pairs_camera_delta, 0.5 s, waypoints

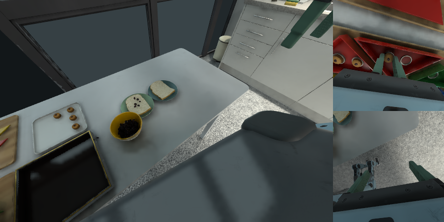R 318 -172 253, 0 58 81, 89 -37 26, 110. L -697 352 250, 0 58 82, 80 -49 35, 24. Base. Camera 438, 0 -58 -81

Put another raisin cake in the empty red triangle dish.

L: position x=+0 y=+1 z=+1 rotation rx=+0.0 ry=+0.0 rz=+0.0 grip=+5 | base forward=+0 left=+0 turn_left=+0.0
